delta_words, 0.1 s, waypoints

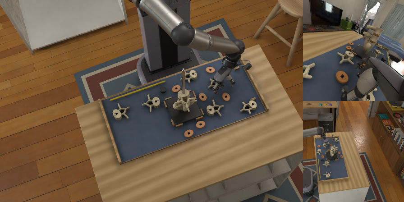R 202 1645 827, 20 89 -41, -89 -1 -45, 38, tips 13 5 96, 12 74 97, 5 37 62, -9 34 55. Base. Camera 2475, -7 90 43, 100 7 0

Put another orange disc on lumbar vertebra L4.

R right 1 down 2 near 3 tipaway 0 open 1t500500500i500500500m500500500r500500500 B500500500
